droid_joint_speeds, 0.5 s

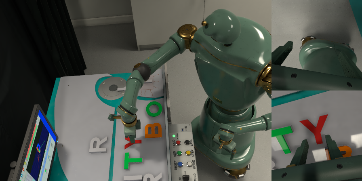R joints 95 12 -61 58 115 -134 -46, 664 -124 861, 0 0 -100, -71 -71 0, 42. L joints -4 14 -30 118 39 -115 71, 282 146 537, 0 0 -100, 0 -100 0, 110. Torso joints 175. Camera 1076 525 2056, -39 -53 -75, -71 69 -12

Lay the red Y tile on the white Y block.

[-0.14, 0.01, -0.01, 0.10, -0.15, 0.13, -0.03, 0.62, 0.00, 0.00, 0.00, 0.00, 0.00, 0.00, 0.00, 0.00, 0.000]
